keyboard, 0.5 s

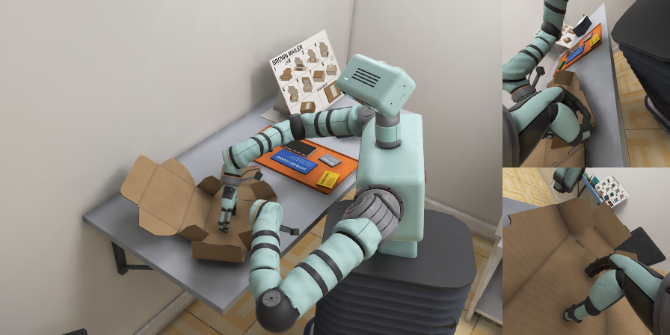R -63 1084 1211, -1 100 -1, -31 -1 -95, 70, tips 12 -2 104, 17 81 105, 3 80 105. L 59 1041 1082, 0 100 0, -5 0 -100, 0, tips 12 -36 90, 16 -42 91, 6 -38 52. Base. Camera 1098, 0 59 81, 100 0 0

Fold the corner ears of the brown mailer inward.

R> z5 middle 0 1 0 L> a21 w3
